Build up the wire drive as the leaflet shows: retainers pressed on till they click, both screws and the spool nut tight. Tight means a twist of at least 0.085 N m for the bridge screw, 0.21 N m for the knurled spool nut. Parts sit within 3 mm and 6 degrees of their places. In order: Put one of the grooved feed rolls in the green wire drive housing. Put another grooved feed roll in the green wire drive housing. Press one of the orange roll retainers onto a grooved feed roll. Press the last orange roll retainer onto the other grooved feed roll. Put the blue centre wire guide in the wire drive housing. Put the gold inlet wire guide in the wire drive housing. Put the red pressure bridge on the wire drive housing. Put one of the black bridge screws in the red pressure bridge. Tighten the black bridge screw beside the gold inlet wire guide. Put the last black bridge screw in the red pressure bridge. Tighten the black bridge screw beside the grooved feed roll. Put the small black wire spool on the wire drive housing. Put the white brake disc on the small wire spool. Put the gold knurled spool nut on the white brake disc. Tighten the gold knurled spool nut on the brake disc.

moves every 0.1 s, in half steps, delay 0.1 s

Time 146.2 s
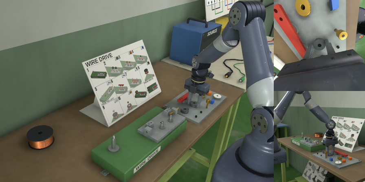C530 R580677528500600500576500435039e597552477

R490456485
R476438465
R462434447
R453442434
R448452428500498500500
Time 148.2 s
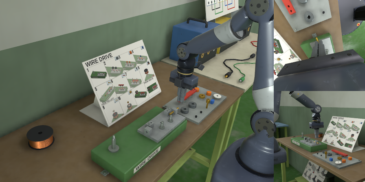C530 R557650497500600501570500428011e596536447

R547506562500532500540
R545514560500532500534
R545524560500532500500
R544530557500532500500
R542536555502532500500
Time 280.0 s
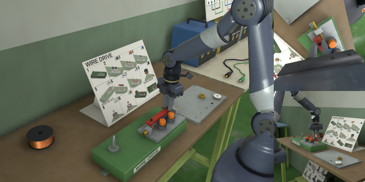C530 R541657488500600500576500435019e587539448

R502498500500382500500
R502498500500382500500
R502500500500382500500
R500500498500380500500
R500500498500380500500
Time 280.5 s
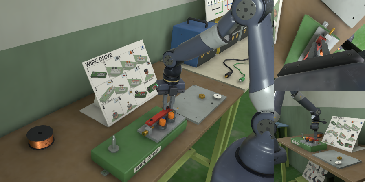C530 R541657488500600500592500540019e586539448

R502498500500380500500
R502498500500382500500
R502498500500380500500
R500500500500380500500
R500500500500382500500
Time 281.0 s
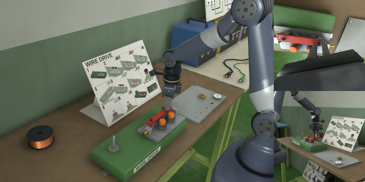C530 R541657488500600500503500600019e586539448

R502500498500380500500
R502498498500380500500
R502498500500380500500
R502498500500382502500
R502500500500382502500
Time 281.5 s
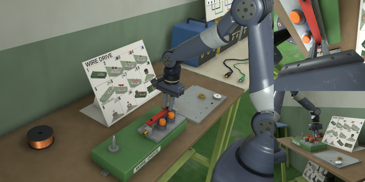C530 R541657488500600500411500547019e587539448

R502500500502380500500
R500500500502382500500
R500498500500388500482
R502500500500430500500
R502500500500476500500
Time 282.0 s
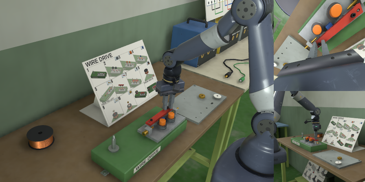C530 R541657488500600500416500446010e586539447

hold
R502500500500508500500
R502500500500550500500
R502500500500596500500
R502500500500616500500
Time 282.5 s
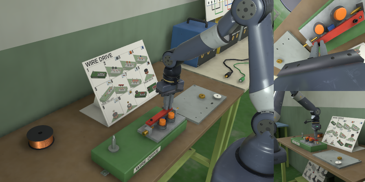C530 R541657488500600500406500465009e586539447

R502500500500618500500
R502500500500618500500
R502500500500620500500
R502500500500620500500
R502500500500620500500
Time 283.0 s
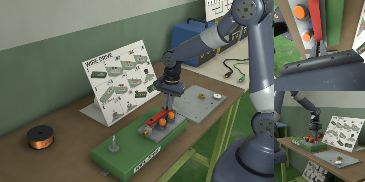C530 R541657488500600500428500569009e586539447

R500500500500618500500
R500500500500620500500
R500500502500620502500
R500500502500620502500
R500500502500620500500
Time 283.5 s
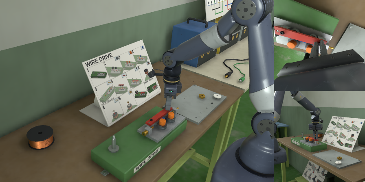C530 R541657488500600500531500595009e587539448

R502500502500620500500
R502500502500620500500
R502500502500620500500
R502500502502620500500
R502500502502620500500
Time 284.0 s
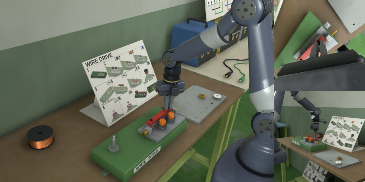C530 R541657487500600500599500514009e586539447

R502500502500620500500
R502500502500618500500
R502500502500620500500
R502500502500620500500
R504500502500620500500
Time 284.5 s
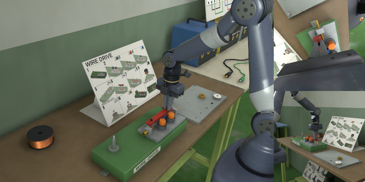C530 R540657488500600500555500416009e586539448

R504500502500618500500
R504500502500618500500
R504500500500612498500
R504500500500570498500
R502500500500526500500
